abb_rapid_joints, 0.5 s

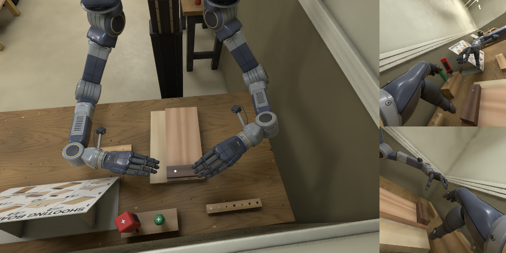R joints 39 46 -47 60 116 -75 -84, 577 -112 132, 20 73 -66, 18 63 75, 96, tips 16 -12 123, 21 104 125, 4 107 125, -13 106 122, -28 104 102. L joints 40 52 -53 72 105 -59 -56, 604 92 180, 21 -61 -76, -42 65 -64, 96, tips 15 12 123, 21 -106 124, 4 -106 126, -12 -106 122, -28 -105 102. Torso joints 601. Base. Camera 790 1 819, -45 7 -89, 12 99 2
T_ROB_R: MoveAbsJ [39.0,45.8,-46.8,60.3,116.2,-74.6,-83.7], vmax, fine, tool0;
T_ROB_R: g_MoveTo 96.0;
T_ROB_R: Set_thumb [15.6,-12.4,122.9];
T_ROB_R: Set_index [21.3,104.0,124.8];
T_ROB_R: Set_middle [3.5,106.6,125.4];
T_ROB_R: Set_ring [-12.9,106.2,121.8];
T_ROB_R: Set_little [-28.2,104.4,102.2];
T_ROB_L: MoveAbsJ [39.9,52.5,-52.6,72.1,104.8,-59.2,-55.9], vmax, fine, tool0;
T_ROB_L: g_MoveTo 96.0;
T_ROB_L: Set_thumb [15.0,12.2,123.0];
T_ROB_L: Set_index [21.2,-105.8,124.2];
T_ROB_L: Set_middle [4.1,-106.0,125.6];
T_ROB_L: Set_ring [-12.5,-106.3,122.1];
T_ROB_L: Set_little [-27.7,-104.7,102.0];
Set_torso [601.0];
Set_base [0.0,0.0,0.0];

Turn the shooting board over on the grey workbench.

T_ROB_R: MoveAbsJ [33.3,47.9,-46.3,48.3,120.2,-76.5,-93.3], vmax, fine, tool0;
T_ROB_R: Set_thumb [15.6,-12.6,123.3];
T_ROB_R: Set_index [21.3,106.1,124.5];
T_ROB_R: Set_middle [3.6,106.8,125.4];
T_ROB_R: Set_ring [-12.8,106.4,121.7];
T_ROB_R: Set_little [-28.0,103.8,102.9];
T_ROB_L: MoveAbsJ [30.1,51.8,-46.4,46.4,121.5,-76.8,-90.5], vmax, fine, tool0;
T_ROB_L: Set_thumb [15.2,11.8,123.2];
T_ROB_L: Set_index [21.1,-105.9,124.3];
T_ROB_L: Set_middle [4.2,-106.1,125.6];
T_ROB_L: Set_ring [-12.5,-106.5,122.1];
T_ROB_L: Set_little [-27.7,-104.9,102.1];
